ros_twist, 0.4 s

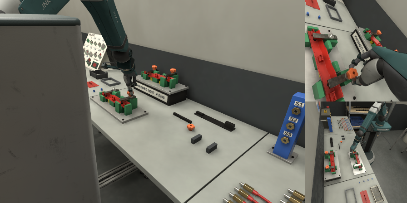R 490 -480 92, 0 0 -100, 65 -76 0, 5, tips 2 33 125, 29 62 126, 7 43 72. Base. Camera -302 -76 445, 75 -51 -42, -55 -83 3

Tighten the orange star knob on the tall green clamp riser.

twist: {linear: {x: 0.000, y: 0.000, z: 0.000}, angular: {x: 0.00, y: 0.00, z: 0.00}}
gripper: {position: 0.000}
thumb: {thumb_x: 0.021, thumb_y: -0.005, thumb_z: -0.004}
index: {index_x: -0.020, index_y: 0.007, index_z: -0.001}
middle: {middle_x: 0.000, middle_y: 0.000, middle_z: 0.000}
cmd_vel: {linear: {x: 0.000, y: 0.000}, angular: {z: 0.000}}
